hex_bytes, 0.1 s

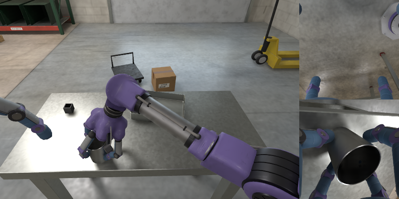R -187 525 371, -42 91 -6, -74 -30 60, 67, tips 0 -48 179, 46 0 179, 0 38 179, -40 0 179. L -288 246 149, 0 100 0, 86 0 52, 195, tips 0 110 179, 110 0 179, 0 -110 179, -110 0 179. Camera 576, 0 64 77, 100 0 0

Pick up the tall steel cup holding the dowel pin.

800800800800800800BCF800800800800800800800800800800800800800800800800800800000800800800800800800800800800800800800
